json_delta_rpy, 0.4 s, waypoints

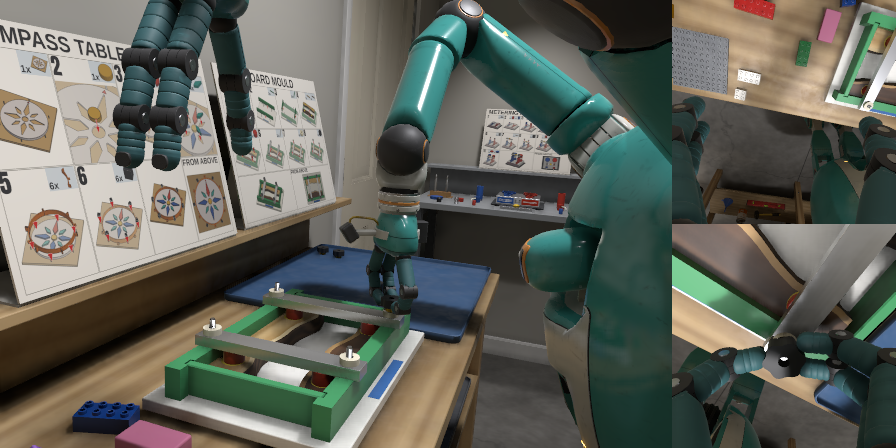R 363 -72 945, 0 0 -100, 46 -89 0, 22, tips 0 -22 129, 12 18 130, -12 17 131. L 470 337 1199, 0 0 -100, 0 -100 0, 126, tips 0 75 145, 12 -74 147, -12 -74 147. Base. Camera 298 702 1218, 19 -96 -19, -98 -20 5

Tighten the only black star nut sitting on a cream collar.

{"right": {"position": {"x": -0.3, "y": 0.1, "z": 0.5}, "rotation": {"roll": -0.3, "pitch": 0.1, "yaw": -2.7}, "grip": 0.20, "thumb": {"thumb_x": 0.0, "thumb_y": -2.2, "thumb_z": 0.1}, "index": {"index_x": 0.0, "index_y": 2.2, "index_z": 0.2}, "middle": {"middle_x": 0.0, "middle_y": 2.2, "middle_z": 0.1}}, "left": {"position": {"x": -0.4, "y": -0.1, "z": 0.7}, "rotation": {"roll": 0.0, "pitch": -0.1, "yaw": 0.0}}, "base": {"forward": 0.2, "left": 0.3, "turn_left": 0.0}}
